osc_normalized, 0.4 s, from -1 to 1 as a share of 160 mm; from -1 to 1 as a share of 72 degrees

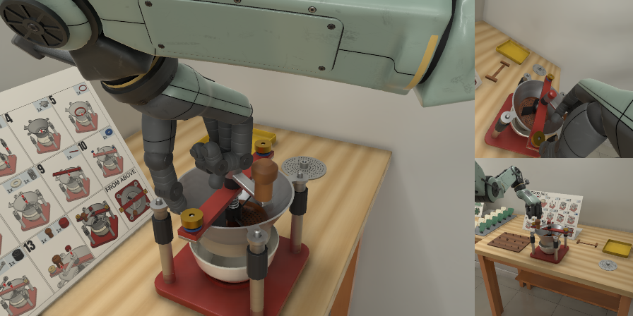R 663 161 220, 0 1 -100, -7 -100 -1, 24, tips 20 26 148, 20 85 150, 8 52 90, -13 48 80. Base. Camera 387 444 482, 53 -68 -50, -80 -61 -2

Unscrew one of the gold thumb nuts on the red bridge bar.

[0.012, 0.009, -0.022, 0.000, -0.002, 0.002, 0.56, 0.000, 0.007, 0.000, 0.001, -0.007, 0.000, 0.000, 0.000, 0.000, 0.000, 0.000, 0.000, 0.000, 0.000, 0.000]
